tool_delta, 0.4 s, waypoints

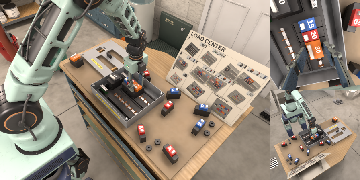R -1 687 634, 0 100 0, 75 0 66, 49. Base. Camera 774, -1 75 66, 100 1 0

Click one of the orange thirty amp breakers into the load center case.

R504505473500500499505 B500500500
